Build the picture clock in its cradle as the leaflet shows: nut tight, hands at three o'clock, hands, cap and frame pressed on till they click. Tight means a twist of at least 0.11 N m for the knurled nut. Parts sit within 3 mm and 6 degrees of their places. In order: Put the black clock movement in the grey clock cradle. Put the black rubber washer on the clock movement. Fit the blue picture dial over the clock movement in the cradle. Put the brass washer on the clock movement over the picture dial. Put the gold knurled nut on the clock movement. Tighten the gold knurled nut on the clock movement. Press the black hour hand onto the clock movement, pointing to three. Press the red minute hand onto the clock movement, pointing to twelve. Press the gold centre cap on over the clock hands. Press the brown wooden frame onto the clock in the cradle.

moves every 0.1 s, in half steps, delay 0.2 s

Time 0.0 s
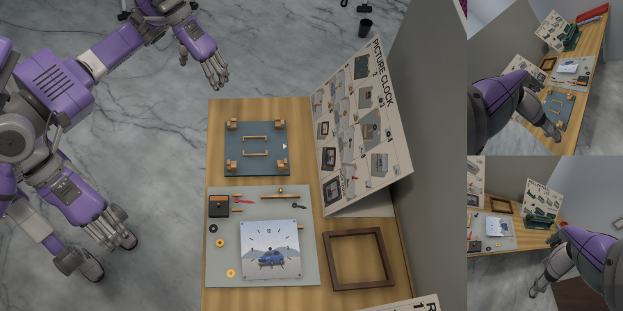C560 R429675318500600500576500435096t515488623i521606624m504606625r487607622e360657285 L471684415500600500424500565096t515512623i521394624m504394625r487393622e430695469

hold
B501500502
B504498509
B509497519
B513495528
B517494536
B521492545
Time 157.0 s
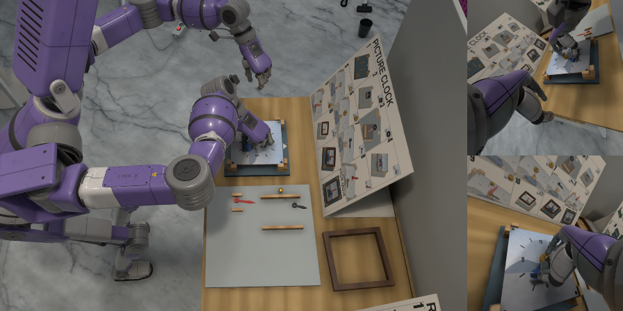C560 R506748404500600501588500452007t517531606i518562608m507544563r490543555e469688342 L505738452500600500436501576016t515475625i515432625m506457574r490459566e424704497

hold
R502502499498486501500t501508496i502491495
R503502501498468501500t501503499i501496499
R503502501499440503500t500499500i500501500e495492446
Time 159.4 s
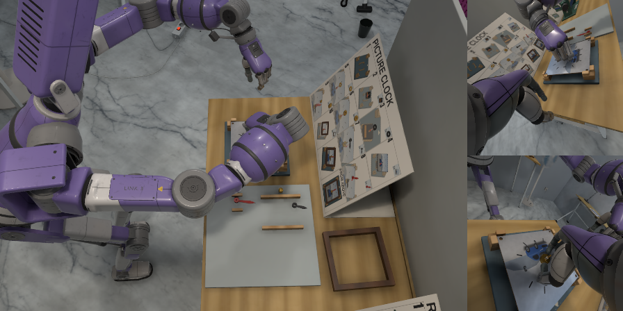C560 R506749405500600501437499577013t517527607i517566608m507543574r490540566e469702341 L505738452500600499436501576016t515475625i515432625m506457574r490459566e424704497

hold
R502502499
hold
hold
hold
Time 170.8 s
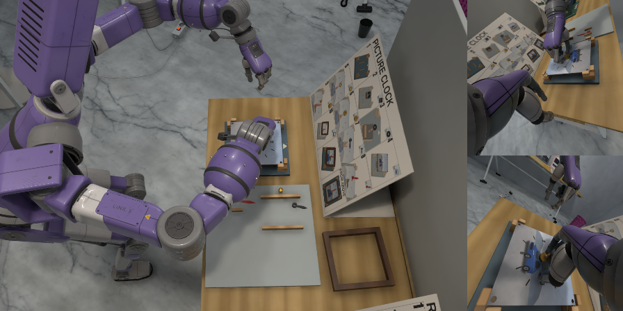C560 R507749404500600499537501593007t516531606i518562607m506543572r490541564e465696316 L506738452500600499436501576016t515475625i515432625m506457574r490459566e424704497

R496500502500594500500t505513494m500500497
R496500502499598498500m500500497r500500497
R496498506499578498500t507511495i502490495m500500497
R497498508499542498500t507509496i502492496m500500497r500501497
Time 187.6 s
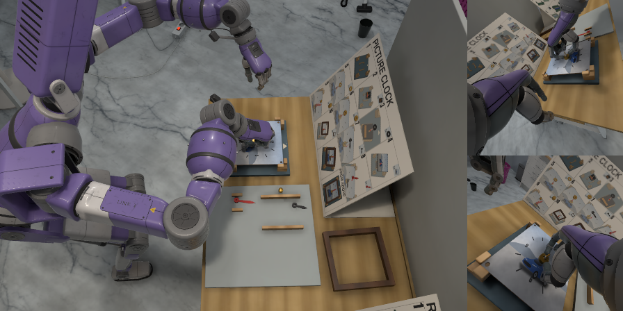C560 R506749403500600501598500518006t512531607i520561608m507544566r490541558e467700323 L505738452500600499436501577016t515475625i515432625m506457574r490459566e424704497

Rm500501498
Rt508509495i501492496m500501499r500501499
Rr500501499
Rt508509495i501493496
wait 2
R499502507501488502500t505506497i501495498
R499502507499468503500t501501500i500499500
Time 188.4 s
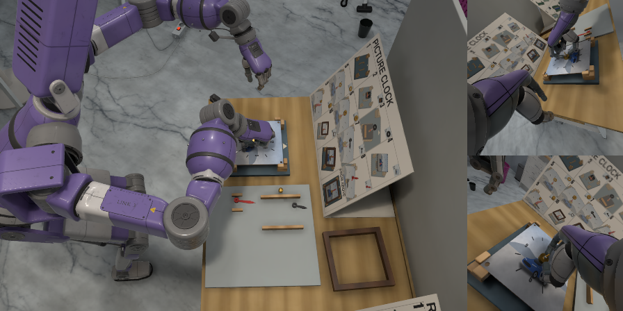C560 R506749403501600500598499518007t514531607i518561608m507545563r490543555e467700323 L505738452500600499436501576016t515475625i515432625m506457574r490459566e424704497

R500502506498440501500t499499500i500501500e491494467
R500502506500422500500t499498500i500501500
R502500504502444499500t500497501i500502500
R503500501502478499500t500497501i500502500
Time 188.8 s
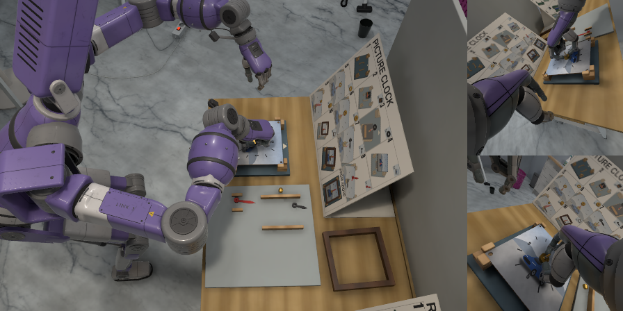C560 R506749403500600500591500541007t514531607i518562608m507545563r490543555e466699319 L506738452500600499436501576016t515475625i515432625m506457574r490459566e424704497

Rt500496500i500503499
R500500500t500498499
Rt504504499i500496500m499499511r500497511
hold
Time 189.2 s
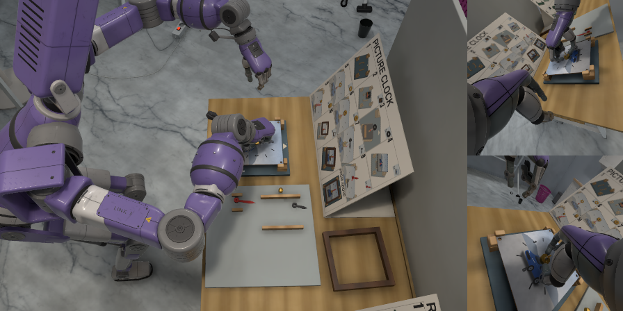C560 R506749404500600500578500562013t513527608i518565608m507545563r490543555e465700316 L505738452500600499436501576016t515475625i515432625m506457574r490459566e424704498

R500500500500502500500
Rt501502498i500498498r500500502
R500500500500504500500t502509496i502491495m500500499r500500498
R500500500500516500500t502515492i503486491m501500497r500500497
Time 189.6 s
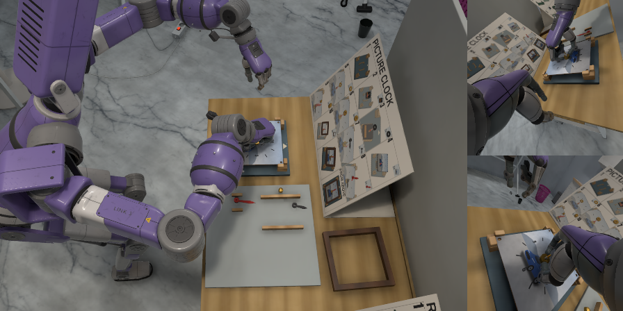C560 R506749404500600500579500562009t516529607i518563608m506543573r490540566e465700316 L506738452500600499436501576016t515475625i515432625m506457574r490459566e424704497

R498500501500530500500t502516492i503485491
R498500501500556500500t503517492i503484492m500500497r500500497e511494532
R498500501500576500500t504516492m500500497
R498500501500556500500i503485492m500500497r500500497
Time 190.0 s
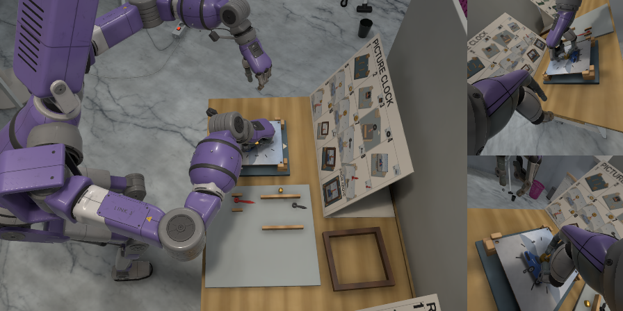C560 R506749404500600500585500552007t515530606i518562607m507543571r490540563e465700317 L506738452500600499436501576016t515475625i515432625m506457574r490459566e424704497

R499502503500520500500t506514493i503487493m500500497r500501497
R499502503i502488493m500500497
Rt507512494i501488494m500500497r500501497
Rt506511494i500489495m500500497
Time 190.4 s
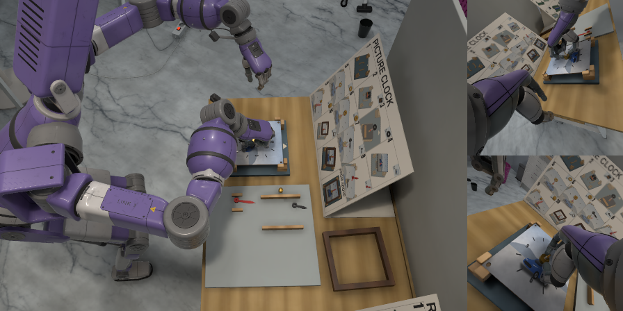C560 R506749403500600501598500518006t513531607i519561608m507543567r490540560e467699323 L506738452500600499436501576016t515475625i515432625m506457574r490459566e424704497

Ri502490495m500501498r500501498
Rt507510494
Ri502491495m500501499r500501499
Rt507510495r500501499
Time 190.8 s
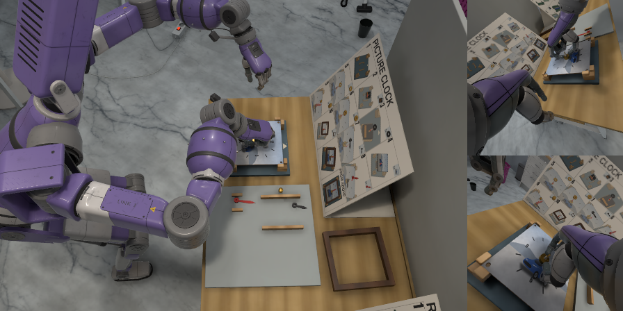C560 R506749403500600501598500518007t513531607i518561608m506544563r490542557e467699324 L505738452500600499436501576016t515475625i515432625m506457574r490459566e424704497

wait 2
Rt503505498i500495498
Rt499500500i500499500
Rt500499500i500501500
Rt500498500i500502500
Rt501497500i500503500
Rt501497500i500503500
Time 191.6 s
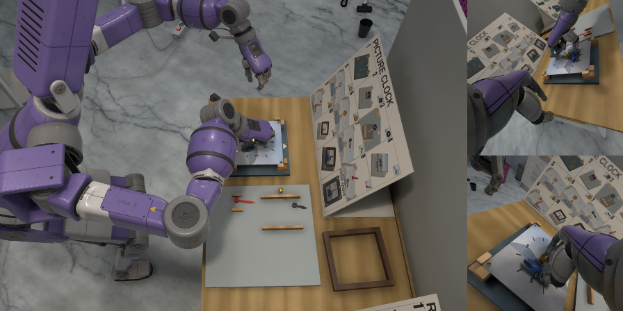C560 R506749403500600501598500518008t512531607i518562608m506545563r490543556e467699324 L505738452500600499436501576016t515475625i515432625m506457574r490459566e424704497

Rt502491501i499508500m500499504r500498504
Rt503492500i499508500m500498507r500497506
Rt503495499i499506500m500498508r500498508
Rm500500506
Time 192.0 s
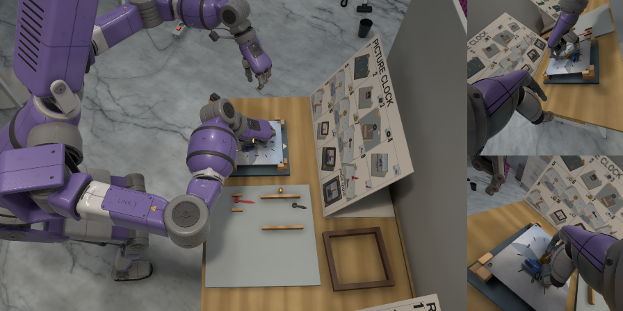C560 R506749404500600501598500518014t513526607i518566608m506544563r490542556e467699324 L506738452500600499436501576016t515475625i515432625m506457574r490459566e424704497

Rm500501505r500500504
hold
R500492500
R500478500
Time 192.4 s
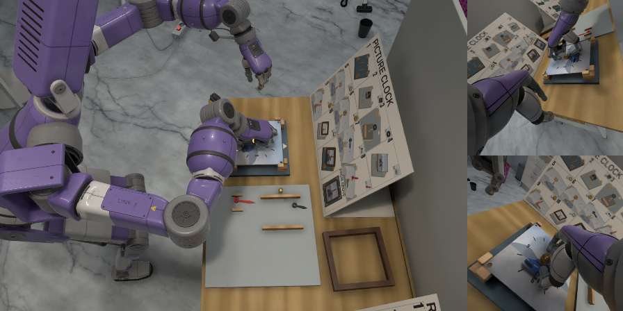C560 R506749404500600501598500518022t516521606i517572608m506543572r490540564e467699324 L506738452500600499436501576016t515475625i515432625m506457574r490459566e424704497

R503460492
R510446477
R522452452500496500500e488472460
R534476424500492500500e477482434
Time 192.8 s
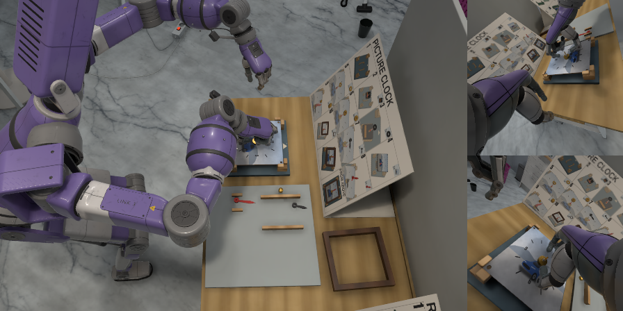C560 R506745403500600501598500518022t516521606i517572608m506544574r490540565e467697323 L506738452500600499436501576016t515475625i515432625m506457574r490459566e424704497

R542496403500490500500
R543506398500488500500
R543512398500488500500
R543516398500490500500
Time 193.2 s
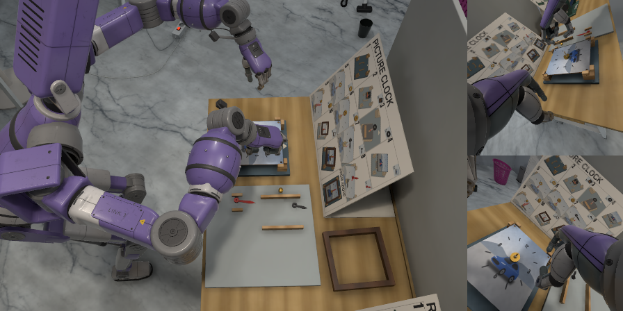C560 R513739388500600500597500523022t516521606i517572608m506544574r490540565e462694311 L506738452500600499436501576016t515475625i515432625m506457574r490459566e424704497

R543520400500490500500e463506446
R542526407500490500500e471504460
R531532429500494500500
R518536460500496500500
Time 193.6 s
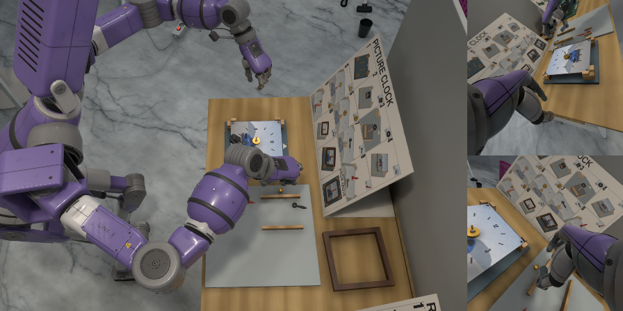C560 R522742367500600500595500531022t516521606i517572608m506544574r490540566e454697297 L506738452500600499436501576016t515475625i515432625m506457574r490459566e424704497

R508526484
hold
R500502500
hold
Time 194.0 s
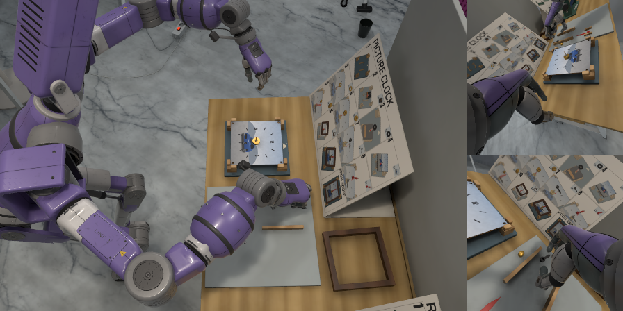C560 R527748356500600501594500535022t516521606i517572608m506544574r490540566e451699293 L506738452500600499436501576016t515475625i515432625m506457574r490459566e424704497

hold
hold
hold
R501500502
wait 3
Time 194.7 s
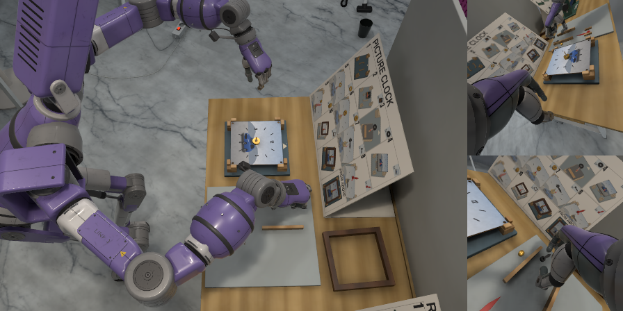C560 R527749356500600501594500535022t516521606i517572608m506544574r490540566e451699294 L506738452500600499436501576016t515475625i515432625m506457574r490459566e424704497

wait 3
R511510500t501505500i500495500
R521520498
R521528498i500495500
R516530498i501495500
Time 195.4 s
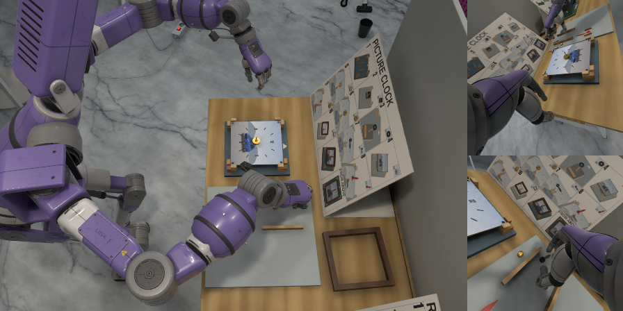C560 R528750356500600501594500535019t516523606i517570608m506544574r490540566e452699294 L505738452500600499436501576016t515475625i515432625m506457574r490459566e424704497

R508524499t500501500
R502518499t500502500
R500510500t501503500
Rt501504500i500499500
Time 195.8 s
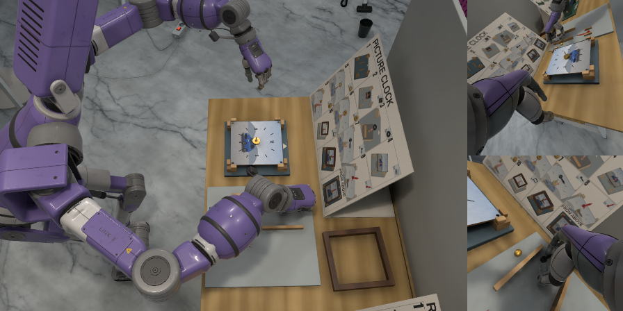C560 R531755356500600500594500535013t517526606i518564608m506544574r490540566e453702296 L506738452500600499436501576016t515475625i515432625m506457574r490459566e424704497

Rt500501499i500497499
Rt500501500i500499500
Ri500498499
Ri500498500
Rt500504500i500495500
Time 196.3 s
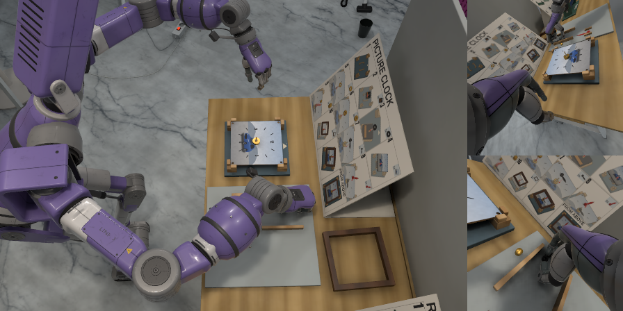C560 R531756356500600501594500535008t518530606i518562608m507544574r490540566e453702296 L506738452500600499436501576016t515475625i515432625m506457574r490459566e424704497

Rt500505500
Ri501495500
Rt500502500i500498500
R500500500498500501500t500500499i500498499
R500502500t500502498i500497498m500500498r500500498
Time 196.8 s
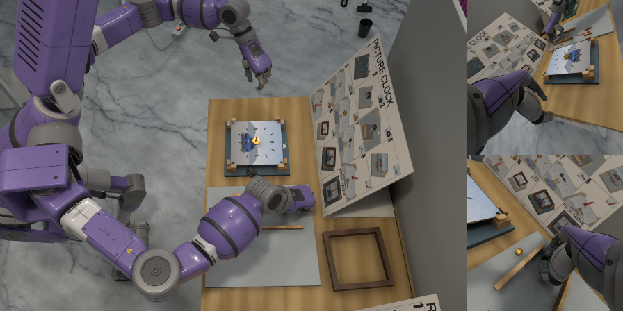C560 R531756356500600501594500535003t518533607i518558608m507544574r490540566e453702296 L506738452500600499436501576016t515475625i515432625m506457574r490459566e424704497

Rm500500497r500500497
Rt501504498i501496498m500500497
Rm500500497r500500497
Rm500500497
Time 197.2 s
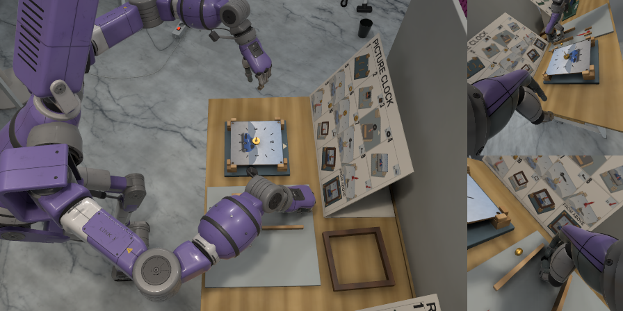C560 R531756356500600500594500535002t517534606i518557608m507544572r490540564e454702297 L506738452500600499436501576016t515475625i515432625m506457574r490459566e424704497

Rm500500497r500501498
Rt500504498i500494498m500500497r500501498
hold
R500500500t500506497i501493497m500500497r500501497
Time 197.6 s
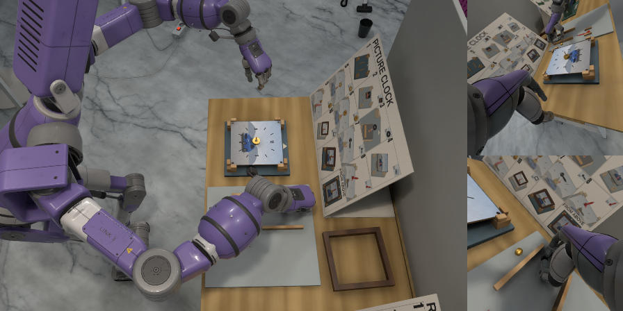C560 R531756356500600500594500535002t518534606i519557608m507544569r490540561e454702297 L505738452500600499436501576016t515475625i515432625m506457574r490459566e424704497

R500490500
R498478501
R492462512500502500500t501506497m500501498r500501498
R485454526500506500500
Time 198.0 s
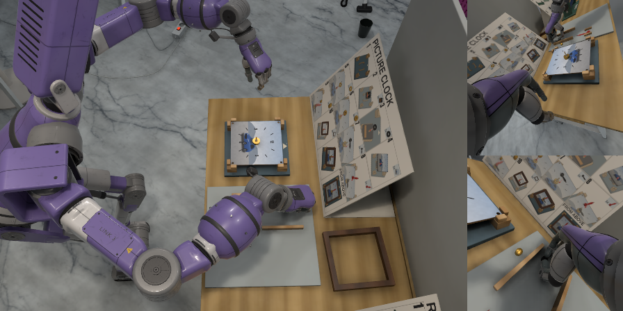C560 R531756356500600500594501535002t517534606i518557608m507544565r490542558e454702297 L506738452500600499436501576016t515475625i515432625m506457574r490459566e424704497

R477458544500514500500e512476514
R472466557500524500500
R467472568500530500500
R464474571500534500500
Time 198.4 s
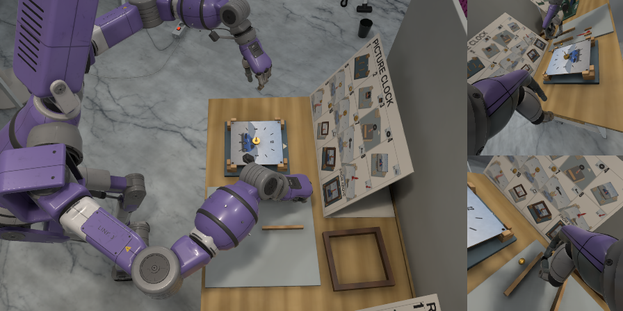C560 R528747361500600500595500530002t518534606i518557608m507545563r490543556e455698298 L506738452500600499436501576016t515475625i515432625m506457574r490459566e424704497

R457474580500536500500
R455476585500536500500
R457478585500536500500e535482581
R462480581500536500500e532478588
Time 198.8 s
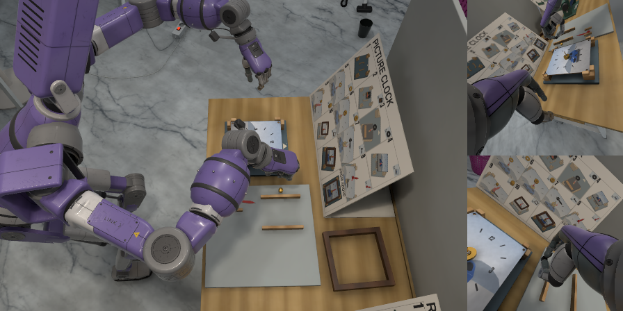C560 R520741377500600500600500506002t518534606i518557608m507545563r490543556e461696307 L506738452500600499436501576016t515475625i515432625m506457574r490459566e424704497

R468486565498532501500
R472490553498528501500
R480496536500520500500
R487498527500512500500
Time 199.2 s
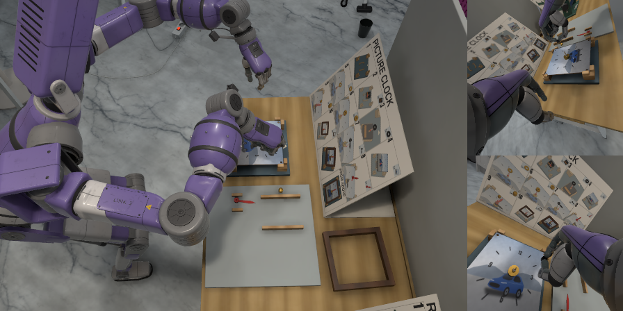C560 R512737393500600500598500480002t518534606i518557608m507545563r490543556e467693325 L506738452500600499436501576016t515475625i515432625m506457574r490459566e424704497

R489500522
R488502522501502502500
R488506522501502502500
R489510520500504500500
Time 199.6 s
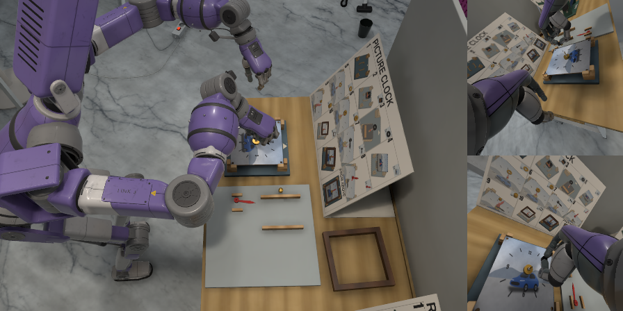C560 R508736400500600500595500470002t518534606i518557608m507545563r490543556e469692333 L506738452500600499436501576016t515475625i515432625m506457574r490459566e424704497

R494516511
R499520503500504500500
R502514499
hold
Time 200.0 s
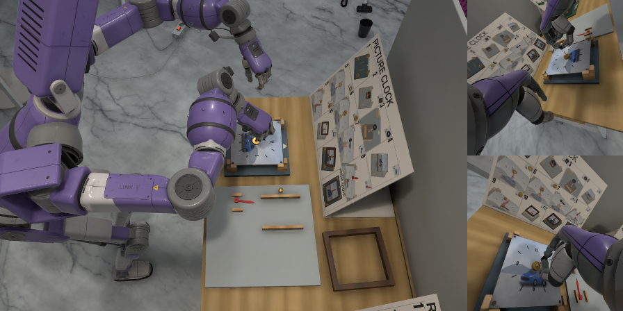C560 R506738404500600500595500468002t518534606i518557608m507545563r490543556e469694337 L505738452500600499436501576016t515475625i515432625m506457574r490459566e424704497

hold
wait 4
R497506499
R497512497
R499518498
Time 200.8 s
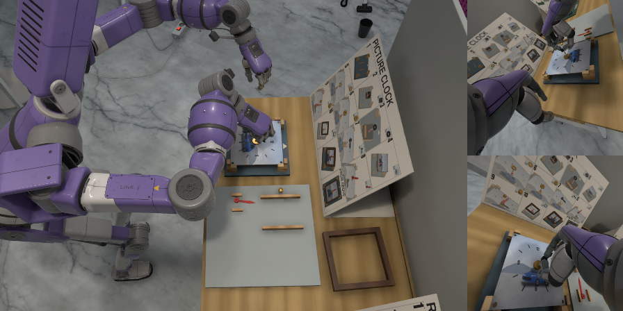C560 R506740404500600500594500467002t518534606i518557608m507545563r490543556e469695337 L506738452500600499436501576016t515475625i515432625m506457574r490459566e424704497

R500520500e500504500
R500514500
hold
hold
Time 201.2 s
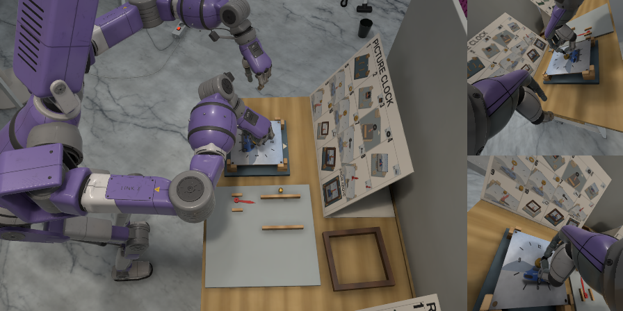C560 R506744403500600500594500466002t518534606i518557608m507545563r490543556e469696337 L506738452500600499436501576016t515475625i515432625m506457574r490459566e424704497

hold
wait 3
R500500500500514500500
R499500498500528500500
R498500501500532500500e501490530
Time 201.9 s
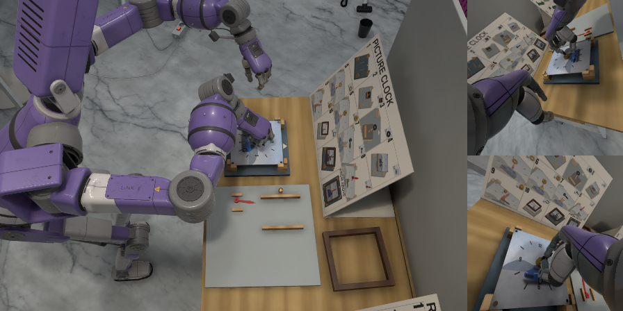C560 R506744403500600500594500466002t518534606i518557608m507545563r490543556e469696337 L506738452500600499436501576016t515475625i515432625m506457574r490459566e424704497

R498500501500532500500e501476528
R498498501500532500500e500472532
R498500501498532501500e499476535
R499498503500532500500e498478533
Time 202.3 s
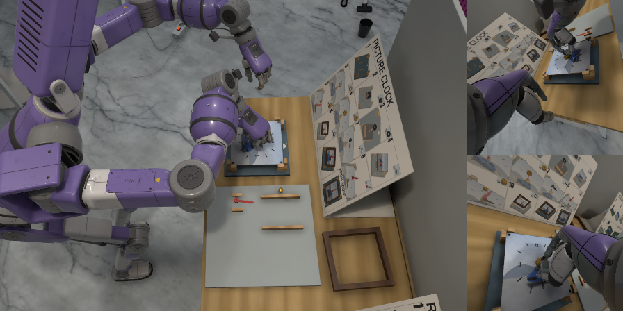C560 R505744403500600501583500444002t518534606i518557608m507545563r490543556e470694342 L506738452500600499436501576016t515475625i515432625m506457574r490459566e424704497

R498500501500532500500e498480531
R498500501500532500500e497478534
R499498503500532500500e495480530
R499500503500532500500e495482535
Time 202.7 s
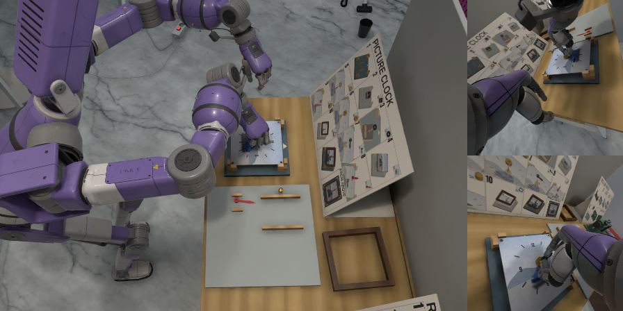C560 R505744404500600500567500426002t518534606i518557608m507545563r490543556e469690349 L506738452500600499436501576016t515475625i515432625m506457574r490459566e424704497

R500500500498530501500e494484533
R500498500500518500500
hold
R500500500500500500500
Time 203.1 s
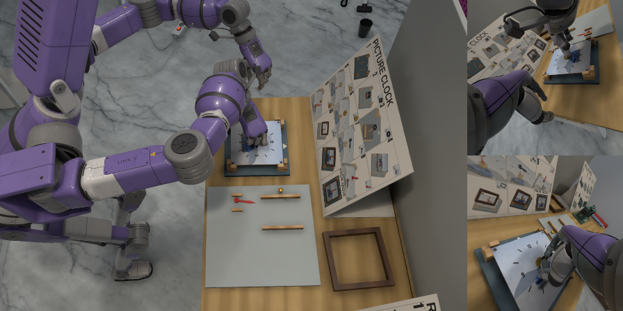C560 R505744404500600500549500413002t518534606i518557608m507545563r490543556e468685356 L506738452500600499436501576016t515475625i515432625m506457574r490459566e424704497

hold
hold
Rt501505498i502493496m500500499
hold
hold
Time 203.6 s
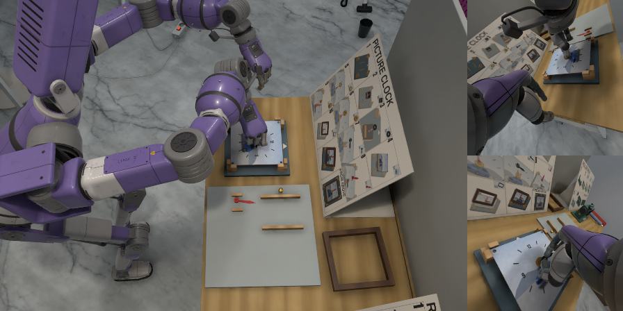C560 R505744404500600500548500412002t518534606i518557608m507545563r490543556e468685356 L506738452500600499436501576016t515475625i515432625m506457574r490459566e424704497

R500500500502500499500t501509496i501490494
R500502500504500498500t501510495i501489493e499490492
R499502498507500497500t501511495i502488493e502484488 Le501508497
R498502496509500496500e501482487
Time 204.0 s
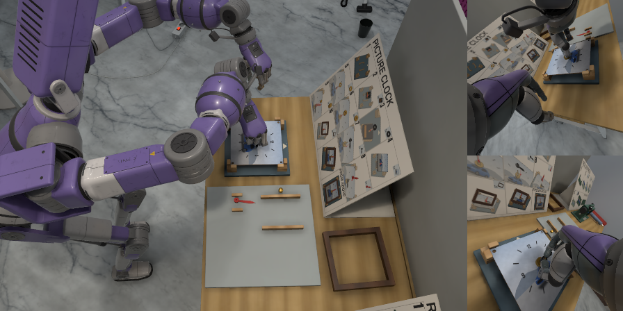C560 R505744404500600501548501412002t518534607i519557608m507545562r490543556e468685356 L506738452500600499436501576016t515475625i515432625m506457574r490459566e424704497

R499504498507500497500e501494487
R501502497e501498491
R501508497502500499500
R500508500
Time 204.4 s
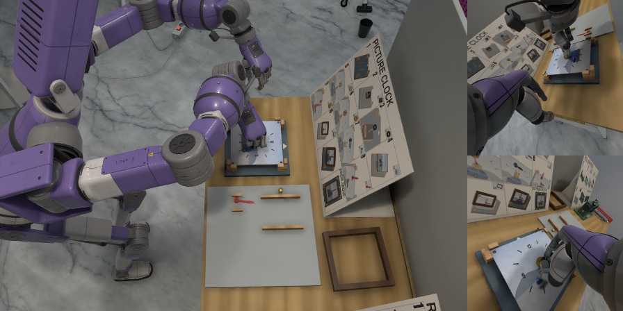C560 R505745404503600506548504412002t518533607i519556608m507545562r490543556e468682353 L506738452500600499436501576016t515475625i515432625m506457574r490459566e424705497

R500508500
hold
hold
R500500500
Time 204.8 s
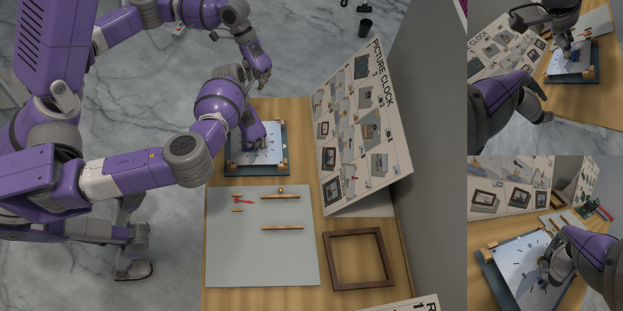C560 R505746403503600507548505412002t518533607i519556608m507545562r490543556e468683353 L506738452500600499436501576016t515475625i515432625m506457574r490459566e424705497

hold
hold
hold
hold
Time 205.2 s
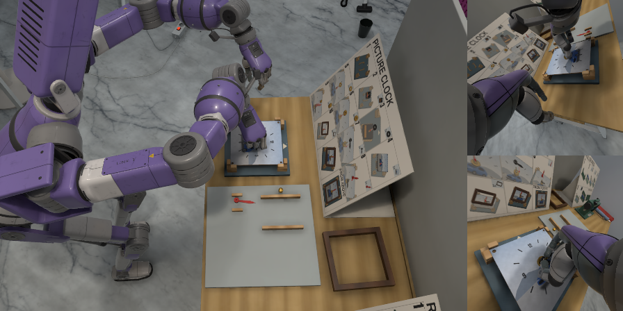C560 R505746403503600507548505412002t518533607i519556608m507545562r490543556e468683353 L506738452500600499436501576016t515475625i515432625m506457574r490459566e424705497

R498498501500514500500
R498498501500526500500
R498502501500520500500
R498506501
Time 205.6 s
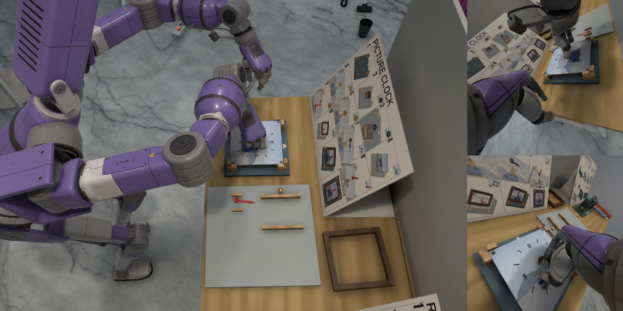C560 R505746403504600507542505409002t517533607i519556608m507545562r490543556e468684353 L506738452500600499436501576016t515475625i515432625m506457574r490459566e424705497

R498506501
R498508501
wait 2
R498504501
R498502501
R498498501
R498496501
